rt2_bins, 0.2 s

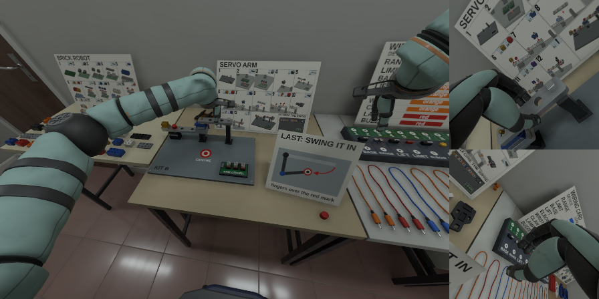R 569 -310 1032, -9 -29 -95, 95 -32 1, 32, tips 13 17 105, 18 61 105, 3 62 106. L 692 128 924, 2 -1 -100, -100 -5 -2, 23, tips 12 -20 105, 17 -55 105, 3 -56 105. Base. Head 9 32. Camera 211 13 1266, 68 13 -72, 15 -99 -4

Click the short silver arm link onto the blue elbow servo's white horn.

0 128 128 128 128 128 128 154 128 128 128 128 128 128 128 128 128 127 128 124 128 128 126 229 128 128 128 128 128 128 128 128 128 128 128 128 128 128
